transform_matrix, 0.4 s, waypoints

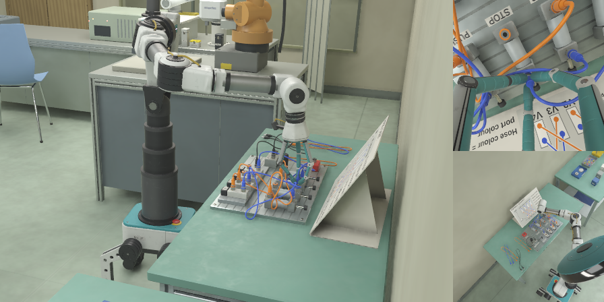R 621 -516 80, 10 6 -99, 89 45 11, 6, tips 0 -8 198, 9 5 199, -9 5 199. Base. Camera 683 -2142 787, -17 92 -36, 98 19 3
matrix: -0.450 0.888 0.096 0.621 0.893 0.447 0.057 -0.516 0.008 0.112 -0.994 0.080; gripper: 0.006; thumb: 0.000 -0.008 0.198; index: 0.009 0.005 0.199; middle: -0.009 0.005 0.199
base: 0.000 0.000 0.000

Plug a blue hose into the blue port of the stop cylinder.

matrix: -0.448 0.885 0.124 0.620 0.894 0.442 0.078 -0.517 0.014 0.146 -0.989 0.071; gripper: 0.000; thumb: 0.000 0.001 0.195; index: -0.008 -0.005 0.192; middle: 0.008 -0.005 0.192
